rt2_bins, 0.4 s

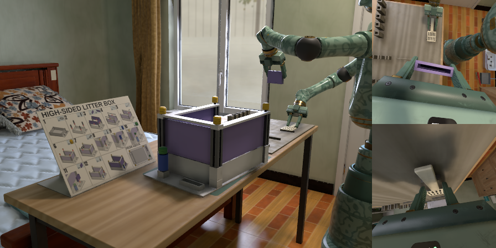R 445 -58 809, 2 71 -71, -100 3 0, 41. L 459 218 1114, -9 -50 -86, -98 17 0, 78. Base. Camera -122 1835 1265, 55 -80 -23, -82 -57 0

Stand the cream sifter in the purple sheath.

0 128 128 126 128 128 128 172 128 128 128 128 128 128 98 128 128 128
